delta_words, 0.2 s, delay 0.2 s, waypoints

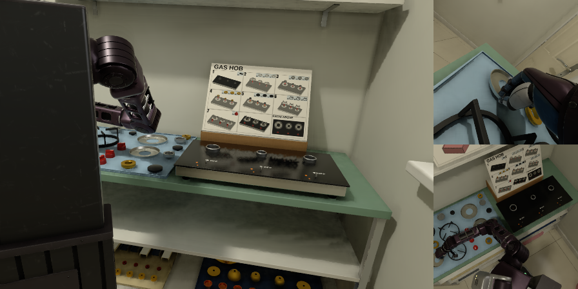R -601 391 1002, -15 99 3, -96 -16 25, 0, tips 12 34 104, 19 43 105, 5 44 104, -8 33 51, -18 33 46. Base. Camera 417, 2 33 94, 100 -6 0

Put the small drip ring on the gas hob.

R up 45 tipaway 2 tipleft 7 open 1t508542470i495480488m499482487r500500498l500500498 B500500501
